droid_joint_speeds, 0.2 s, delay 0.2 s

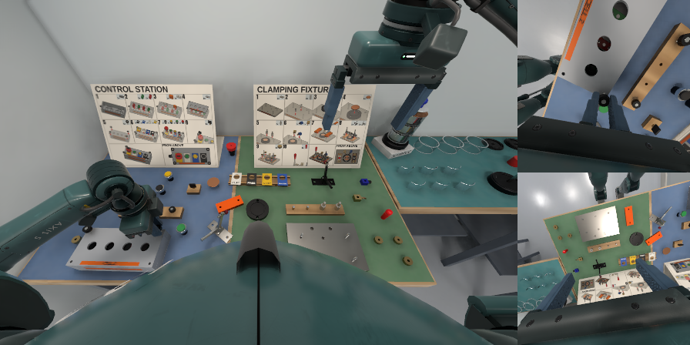R joints 96 44 -64 113 -73 115 -106, 377 -177 1241, 0 0 -100, 0 100 0, 110. L joints 15 58 -32 128 -123 99 152, 320 274 943, 0 0 -100, 97 24 0, 18. Torso joints 507. Base. Head 0 50. Camera 106 0 1430, 64 0 -77, 0 -100 0

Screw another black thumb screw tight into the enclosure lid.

[0.00, 0.00, 0.00, 0.00, 0.00, 0.00, 0.00, 0.00, -0.03, 0.00, -0.02, -0.03, -0.04, -0.05, -0.02, 1.00, 0.000, 0.000, 0.000, 0.00, 0.00, 0.00]
